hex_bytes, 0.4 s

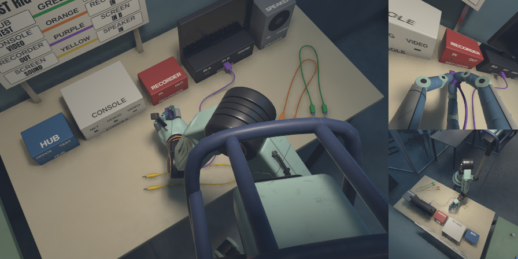R -104 1038 545, -21 48 85, 97 1 23, 7, tips 0 -10 145, 11 5 146, -12 5 145. Base. Camera 1113, -2 90 43, 100 2 0

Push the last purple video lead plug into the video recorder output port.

825A80A94601AD8768FFF8008297F28237E580C7F17E280D800800800
